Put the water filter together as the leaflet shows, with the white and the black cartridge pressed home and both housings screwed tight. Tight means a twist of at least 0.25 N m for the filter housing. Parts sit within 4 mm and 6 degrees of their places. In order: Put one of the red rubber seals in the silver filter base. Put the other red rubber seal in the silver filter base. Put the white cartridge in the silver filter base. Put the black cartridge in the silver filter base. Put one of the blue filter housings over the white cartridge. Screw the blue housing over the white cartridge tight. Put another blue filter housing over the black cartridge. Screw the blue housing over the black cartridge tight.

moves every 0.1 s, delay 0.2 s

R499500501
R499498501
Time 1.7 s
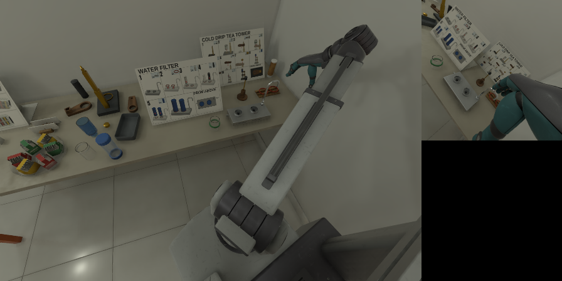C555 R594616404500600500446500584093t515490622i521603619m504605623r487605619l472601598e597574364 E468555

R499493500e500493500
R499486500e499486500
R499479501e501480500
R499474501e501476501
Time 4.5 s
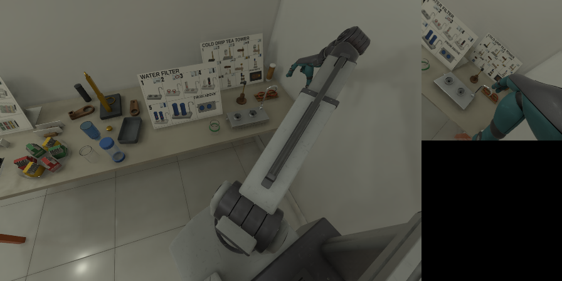C554 R595617416499600496464503593093t515490622i524603619m506605623r491531579l482532572e595573375 E468555

R497526519502515499500r500500499
R497520515501512499500
R497512510501507500500
R498505505
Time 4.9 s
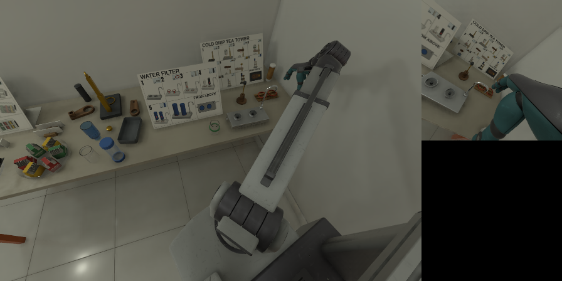C555 R595630413499600500487500599093t515490622i524603619m506605623r491532579l482532571e590585366 E468555

R499502502500501499500
hold
R499500501500500500500
R499498501
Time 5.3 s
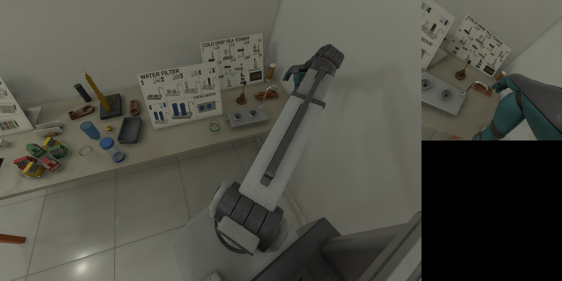C554 R594629424500600500490500600093t515490622i524603619m506605623r491532579l482532571e587585376 E468555

R499493501e500492499
R499485500e500485499
R499478500e500479500
R499475501e501475499
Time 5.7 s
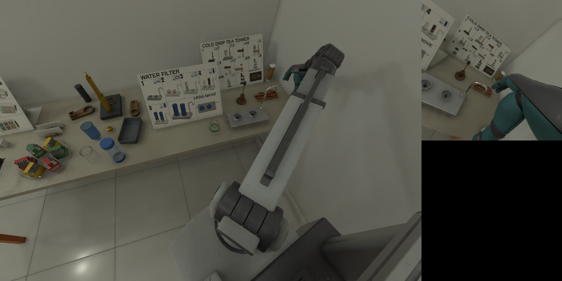C554 R594628424500600500490500599093t515490622i524603619m506605623r491532579l482532571e587585377 E468555

R499476501e500476500
R499477501e500477500
R499479501e500478499
R499478501e500478500
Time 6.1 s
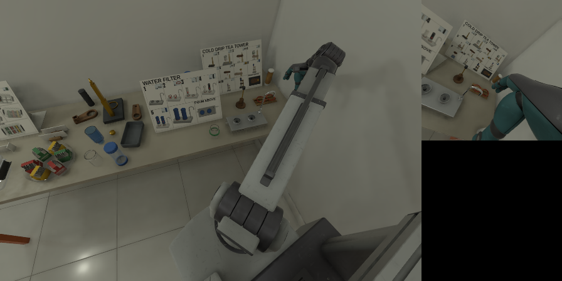C556 R591629417500600500491500600093t515490622i524603619m506605623r491532579l482532571e584587370 E468555

R499478500e500478499
R499479500e500479499
R499482501e499481500
R499489501e500488500
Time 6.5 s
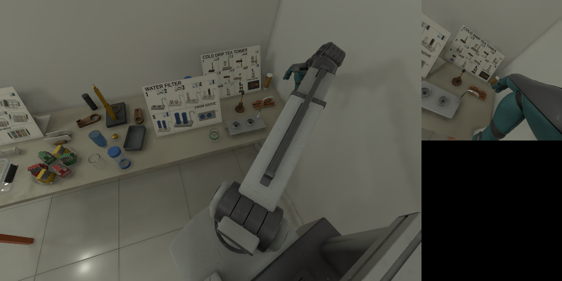C555 R593628419500600500491500600093t515490622i524603619m506605623r491532579l482532571e585585372 E468555

hold
hold
hold
hold
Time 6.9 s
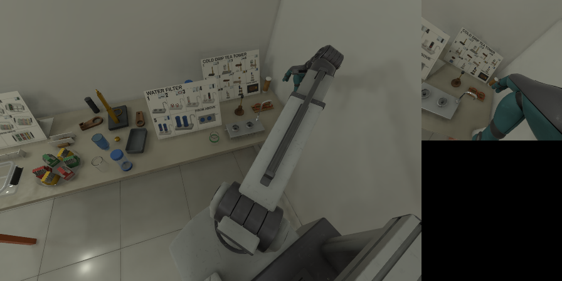C555 R591633415500600500493500600093t515490622i524603619m506605623r491532579l482532571e583589368 E468555

hold
E507498
E530493
E562485
E590478
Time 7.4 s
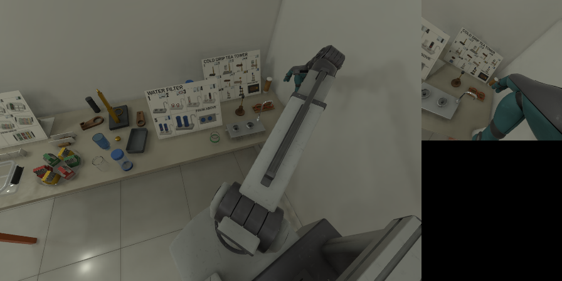C555 R593633418500600500492500600093t515490622i524603619m506605623r491532579l482532571e586589370 E468555

E602475
E591478
E561485
hold
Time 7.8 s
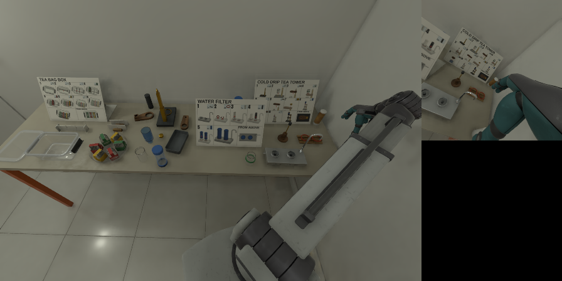C551 R644631381500600500523500597093t515490622i524603619m506605623r491532579l482532571e622587338 E489550

hold
hold
hold
hold
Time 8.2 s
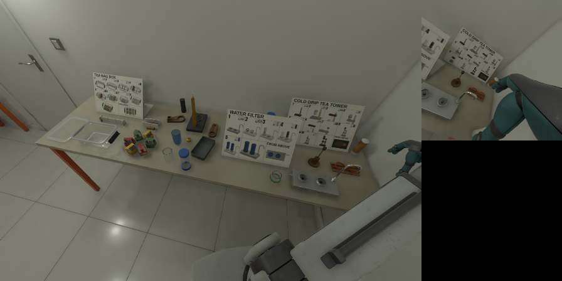C548 R674636346500600500542500591093t515490622i524603619m506605623r491532579l482532571e644592308 E498548

hold
R500499496500504500500
R501497490500508500500t500502500i500499501m500498500
R503496482500512500500t500504501
R504496477499515500500t500512502i500495502m500494501r500499497l501500498
R505496475499516500500t500502500i500498501m500497500r500500499l501500500
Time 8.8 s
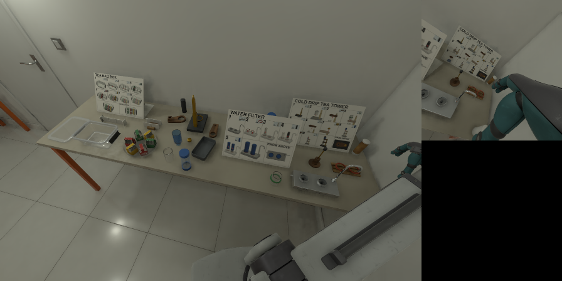C548 R674635343500600500547500588093t515491622i524603619m506605623r491532579l482532571e643591306 E498548

R507495475499517499500t500501499i500496501m500496500l500500501
R508495475499517499500t500497499i500499500m500501500
R507495475500517500500t500508501i500495501m500496500r500499498l501500499
R507496477500516500500t500500499i500502500m500499500r500499500l501500500
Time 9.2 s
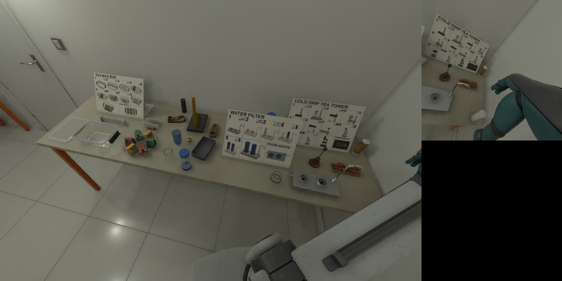C548 R677633332500600500566500575089t515496623i524599620m506600623r492531578l482532570e639590300 E498548

R508497478499516500500t500500499i500500501m500498499
R509497479499517500500t500498499r500500501
R509497480499517500500
R507497483499513499500
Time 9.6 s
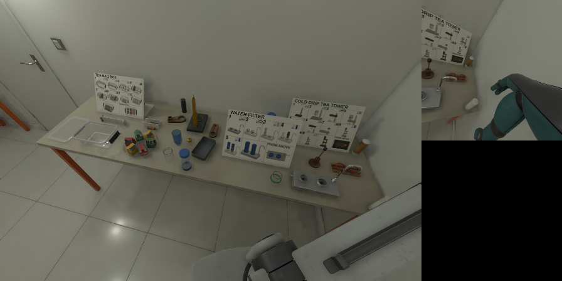C548 R681632322500600500582500557085t515498622i524599621m506598623r492531578l482532570e638589294 E498548

R505498489499509499500
R503499495499505500500
R501499499500502500500
hold
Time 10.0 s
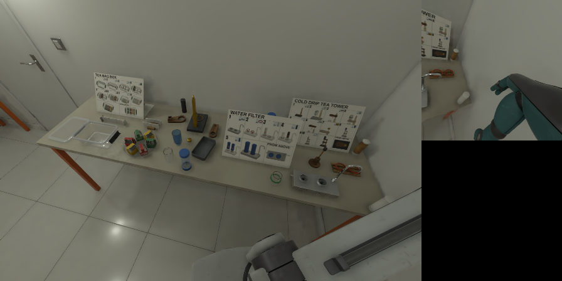C548 R684631314500600500592500539085t515498622i524597621m506598622r492531578l482532570e637588292 E498548

hold
R499500502
hold
R499500502
R499500503
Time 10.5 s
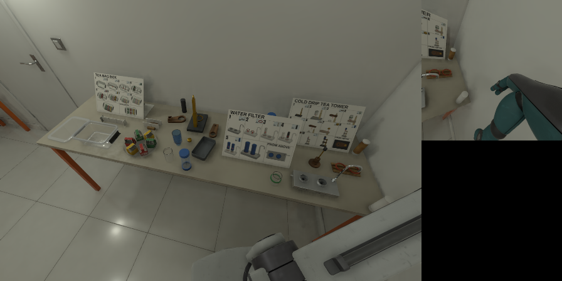C548 R684631314500600500593500537085t515498622i524597621m506598622r492531578l482532570e637588292 E498548

hold
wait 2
B502500500
B508500500
B518501500
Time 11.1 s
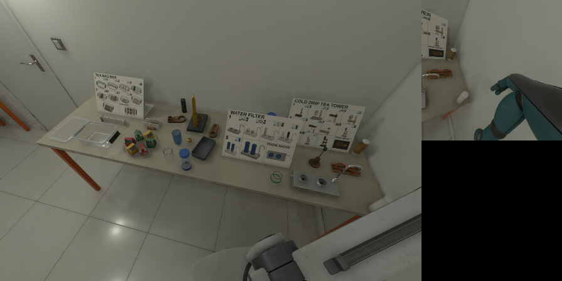C548 R684631314500600500593500538085t515498622i524597621m506598622r492531578l482532570e637588292 E498548

B529501500
B539501500
B548502500
B555502500
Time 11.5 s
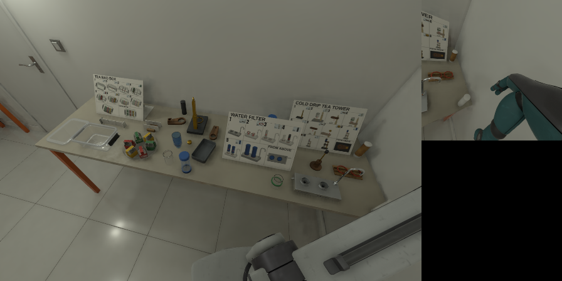C548 R677629316500600500593500537085t515498622i524597621m506598622r492531578l482532570e630587295 E498548

B561502500
B565503500
B568503499
B568502499
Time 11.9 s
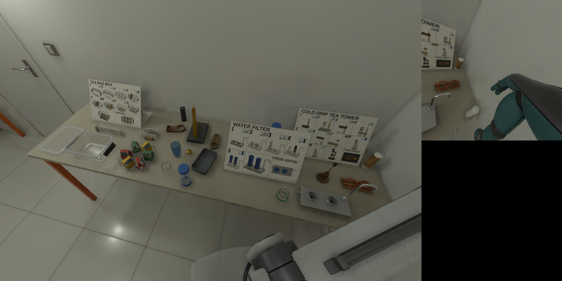C548 R683631316500600500593500537085t515498622i524597621m506598622r492531578l482532570e636589295 E498548

B568502500
B565503500
B562503500
B555502500
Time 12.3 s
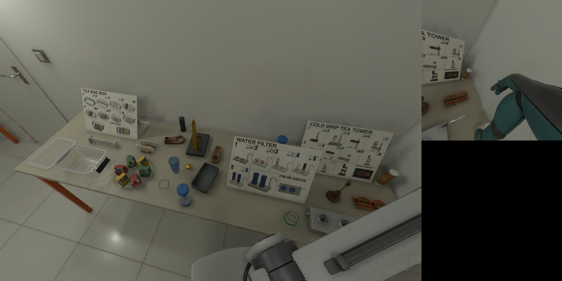C548 R681632318500600500593500538085t515498622i524597621m506598622r492531578l482532570e634589296 E498548

B548501500
B539501500
B530501500
B519501500
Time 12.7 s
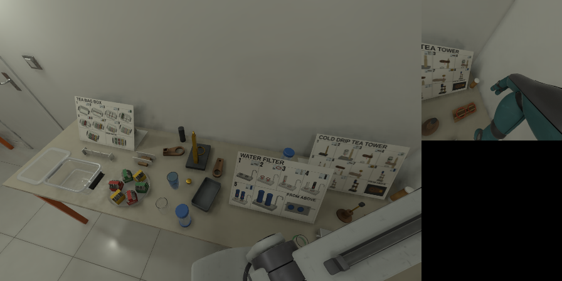C548 R684632312500600500593500537085t515498622i524597621m506598622r492531578l482532570e637589290 E498548

B509501500
hold
hold
hold
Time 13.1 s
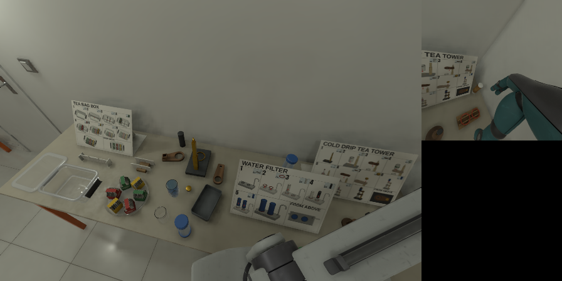C548 R682630313500600500593500537085t515498622i524597621m506598622r492531578l482532570e635588291 E498548

hold
R501504502500504500500
R502509500500508500500
R503515499500513500500
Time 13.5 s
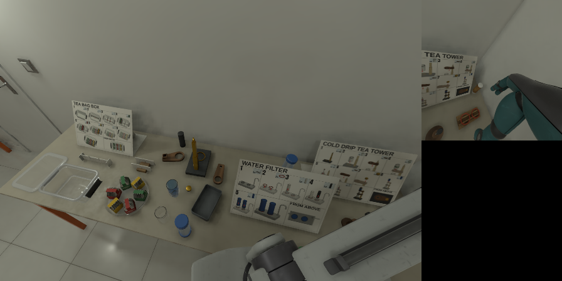C548 R684632311500600500593500537085t515498622i524597621m506598622r492531578l482532570e637589289 E498548

R504520499500517500500
R505522500500518500500
R506521501499518499500
R506521500499518499500
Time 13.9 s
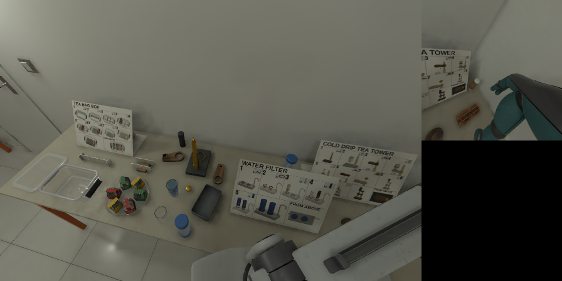C548 R686638310500600501598500520085t515498622i524597621m506598622r492531578l482532570e637594292 E498548

R506521500499519500500
R506521499500519500500
R506522499500518500500
R505522500499518500500
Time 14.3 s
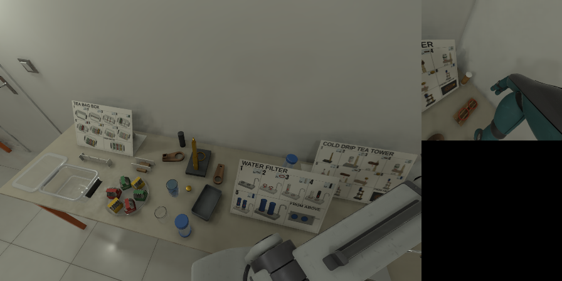C548 R689647310500600500600500493085t515498622i524597621m506598622r492531578l482532570e638602298 E498548

R506522500499518500500
R506522499500519500500
R505522499500518500500
R505523499499518500500
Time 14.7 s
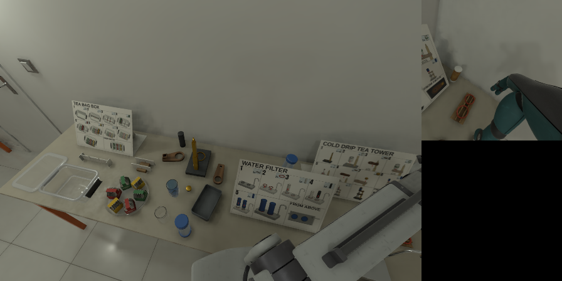C548 R691657309500600500594500466085t515498622i524597621m506598622r492531578l482532570e642610304 E498548

R505523499499519500500
R506523498500519500500
R506523498500518500500
R505523498499518500500
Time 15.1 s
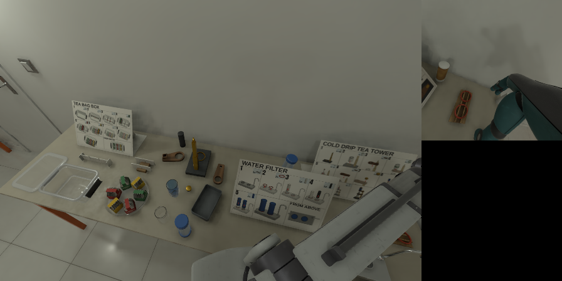C548 R694667308500600500581500442085t515498622i524597621m506598622r492531578l482532570e647618310 E498548

R505523499499519500500
R506523500500518500500
R507524500500518500500
R507523500500519500500
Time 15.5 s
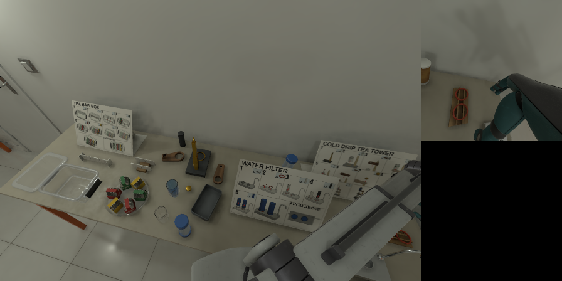C548 R696677307500600500562500422085t515498622i524597621m506598622r492531578l482532570e654626315 E498548

R506522499500518501500
R506522499500518501500
R505523499499518500500
R506523499499518500500
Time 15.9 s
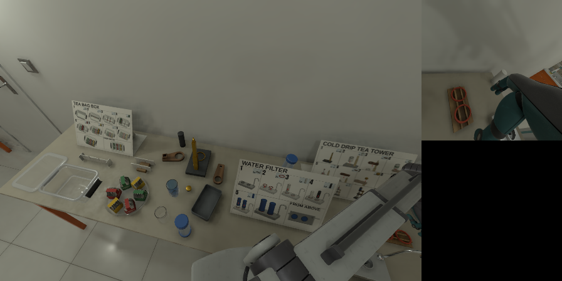C548 R699687306500600500539500408085t515498622i524597621m506598622r492531578l482532570e663634319 E498548

R506523499500518500500
R506523499500519500500
R504522499500518500500
R503520499500515500500
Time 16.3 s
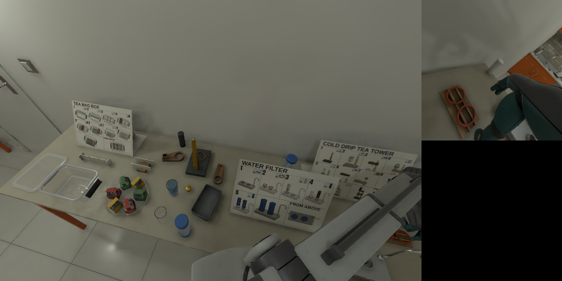C548 R702697305500600500513500401085t515498622i524597621m506598622r492531578l482532570e673644321 E498548

R503516500500512500500
R502510500500509501500
R501507500500505500500
R501504501500502500500
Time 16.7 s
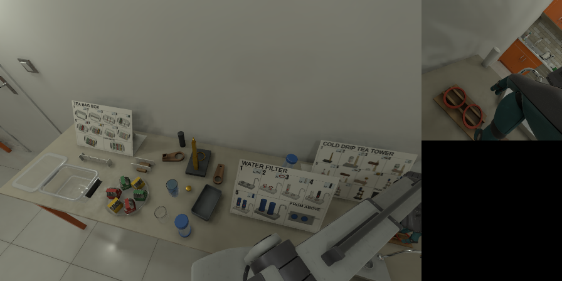C548 R704706305500600500490500401085t515498622i524597621m506598622r492531578l482532570e681651322 E498548

R500501501500501500500
hold
hold
hold
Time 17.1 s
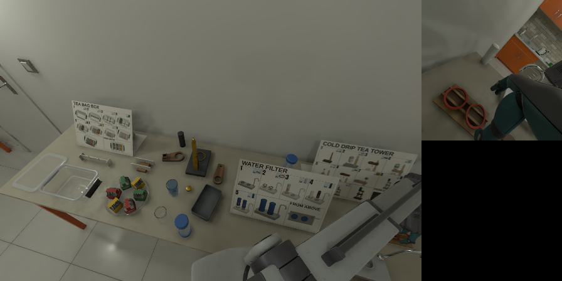C548 R704708305500600500485500401085t515498622i524597621m506598622r492531578l482532570e683653322 E498548

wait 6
R499505502t500501500i500498500m500499500
R499513503t500502500m500497500
R499522503i500501500m500498501
R499527503t500507500i500497501m500494500r500500497l500500498
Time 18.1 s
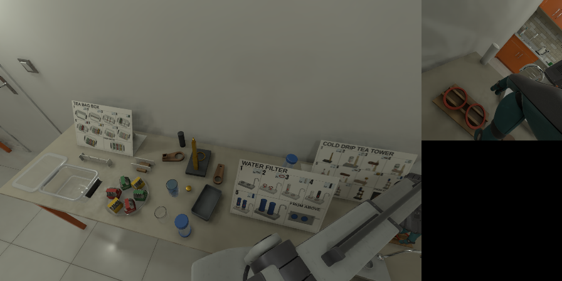C548 R704709305500600500484500401084t515498622i524597621m506597622r492531578l482532570e683654322 E498548

R500527502t500503500i500495501m500497500r500500499l500501501
R500522501t500501500i500502499m500499500
R500516500t500501500i500502500m500499500
R499510500i500498500
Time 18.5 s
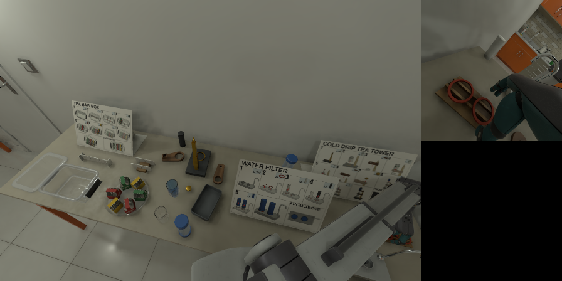C548 R704719306500600500484500401075t515503622i524593622m506592623r492531577l482532569e683663323 E498548

R499505501i500496501
Ri500496501
Ri500496501
Rt500502500i500491501m500496500
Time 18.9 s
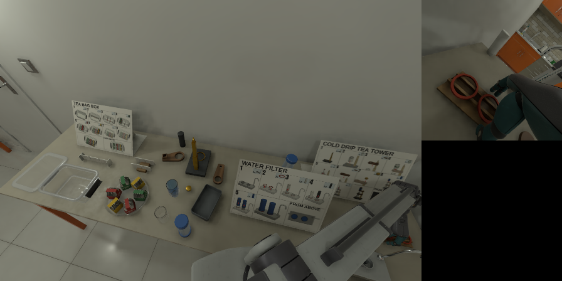C548 R704725306500600500484500401073t515504622i524592622m506592623r492531578l482532571e683668323 E498548

Rt500506500i500488500m500493500
Rt500509500i500489500m500490500
Rt500510500i500497500m500489500
Rt500504500m500495500
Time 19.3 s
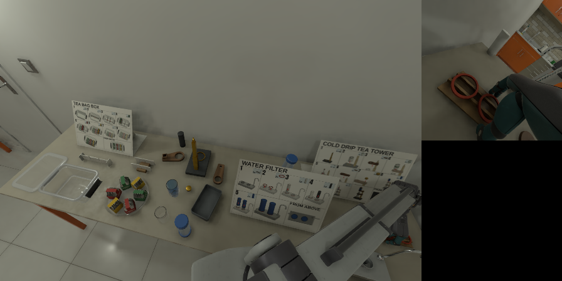C548 R704725306500600500484500401064t515506622i524583623m506588623r492531578l482532571e683668323 E498548

Rt500496500i500499500m500499500
Rt500498500i500497500r500500498l501500499
Rt500501500i500496500m500498500r500499496l501499497
Rl501499496
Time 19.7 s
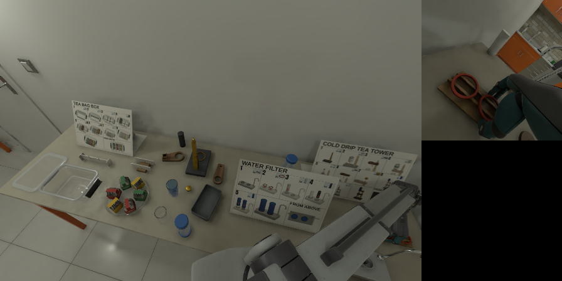C548 R704725306500600500484500401053t516512622i524580623m506580623r492531578l482532571e683668323 E498548

Rt500504500i500497500m500497500r500499496
Rt500504500i500496500m500496500r500499497l501500498
Ri500496500r500500497
Rt500504500i500496500m500497500l501500499
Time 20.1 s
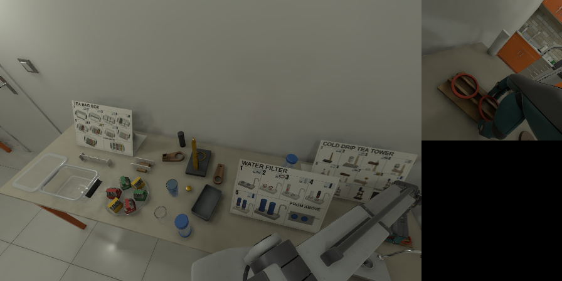C548 R704725306500600500484500401050t515512622i524577623m506578623r492530574l482531567e683668323 E498548

Rt500505499i500496499m500497499
Rm500497500
Rt500503500r499500500l501500501
Rt500501500
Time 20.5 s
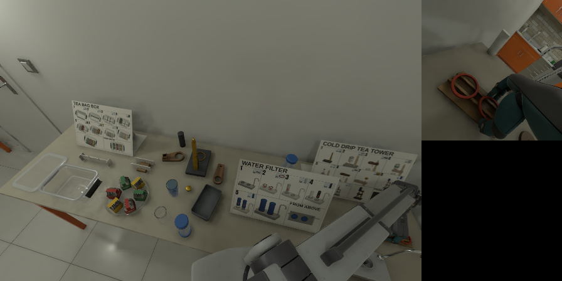C548 R704725306500600500484500401043t515515622i524573623m506574623r492530572l482531565e683668323 E498548

Rr500500501l500500502
Ri500499501r500500502l500501502
R499496500l500501503
R499489500
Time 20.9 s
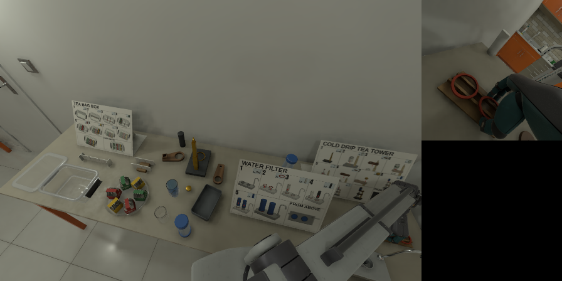C548 R704725306500600500484500401040t515517622i524571622m506572623r492530573l482531566e683668323 E498548

R498479501r500501501
R496468501
R490459502500499500500l501500501
R482455504
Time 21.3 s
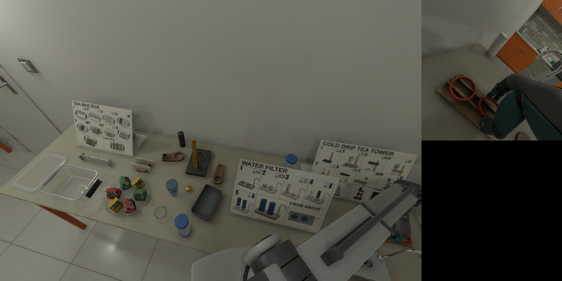C548 R704720305500600500484500401040t515517622i524571623m506572623r492530575l482532568e683664323 E498548

R477454504500498500500
R474454504500498500500
R470456503500498500500
R467457503500498500500l500500501
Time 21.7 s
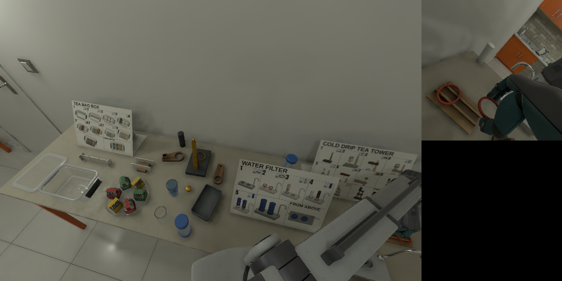C548 R698702306500600500486500401040t515517622i524571623m506572623r492531576l482532569e676647323 E498548

R462461500499498501500
R457469496499498501500
R454480488500497500500
R455495477500497500500r499500500
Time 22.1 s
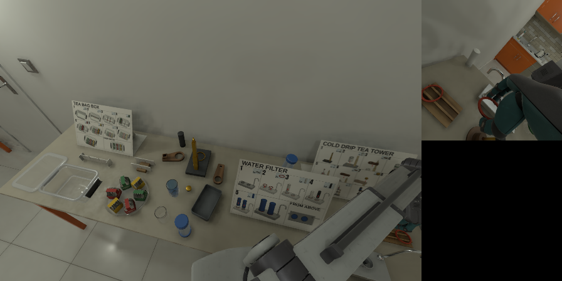C548 R684684307500600500489500401040t515517622i524571623m506572623r492531576l482532569e662632323 E498548

R462510468500496501500
R472523465499496501500
R482533465499496501500
R490539465499496500500
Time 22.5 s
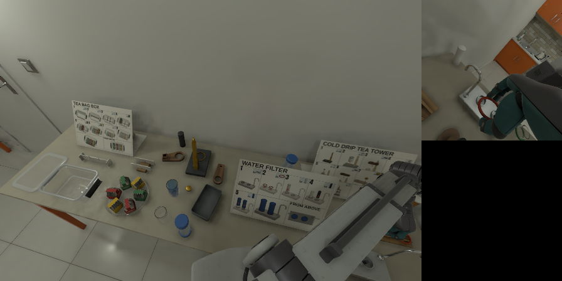C548 R666681297500600501494501400040t515517622i524571623m506572623r491531576l482531569e642629313 E498548

R494538468500496500500
R496532475500497500500
R498524483499498500500
R499515490499498500500
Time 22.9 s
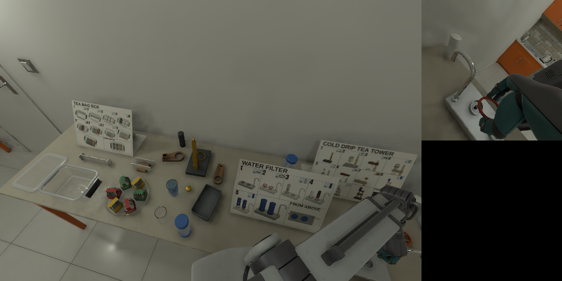C548 R661696283500600501500501400040t515517622i524571623m506572623r491531576l481531569e635641300 E498548

R499507494
R499503498
R500502500
R500501500
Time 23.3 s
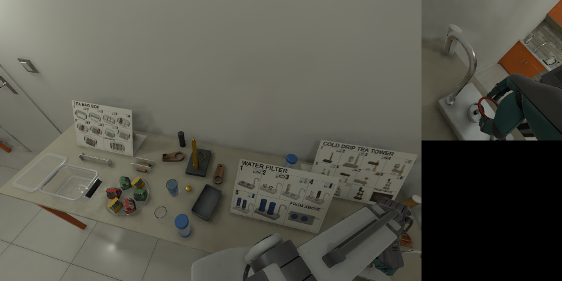C548 R660704277500600500503500400040t515517622i524571623m506572623r491531576l481531569e634647295 E498548

hold
hold
hold
hold
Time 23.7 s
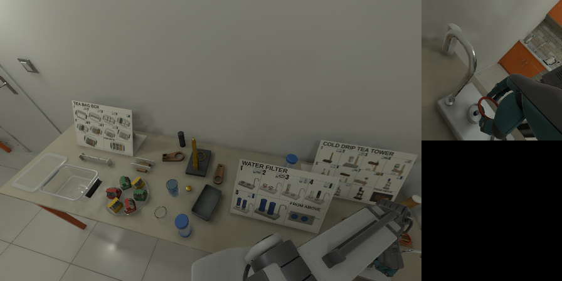C548 R660704276500600500503500400040t515517622i524571623m506572623r491531576l481531569e634648295 E498548

R500504502
R501510502
R501514502
R501516502
R499515501
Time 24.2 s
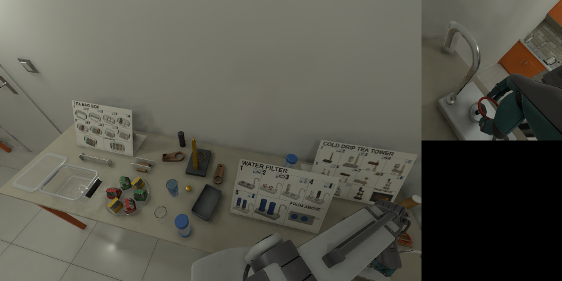C548 R661707277500600500503500400040t515517622i524571623m506572623r491531576l481531569e634650295 E498548

R499511501
R499507501
R500505500
R500503500
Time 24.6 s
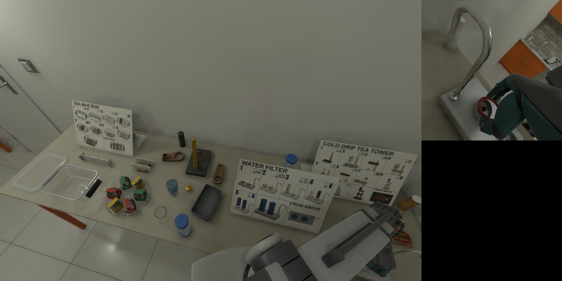C548 R661713277500600500503500400040t515517622i524571623m506572623r491531576l481531569e634655295 E498548

Rt500499500i500501500
Rm500501500
Rt500498500i500502500m500502500
Ri500502500m500503500
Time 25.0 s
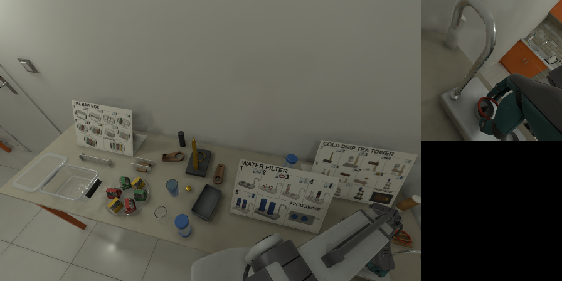C548 R661714277500600500503500400041t515516622i524572623m506572623r491531576l481531569e634656295 E498548

Rt500496500i500506500m500506500r500500501
Rt500495500i500509500m500507500l500501501
Rt500497500
Ri500503499l501501501
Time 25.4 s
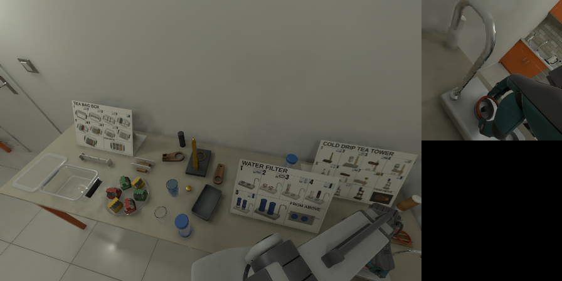C548 R661714277500600500503500400049t515513622i524576623m506577623r491531577l481532569e634656295 E498548

Rt500502500
Rt500503500
hold
R500502501
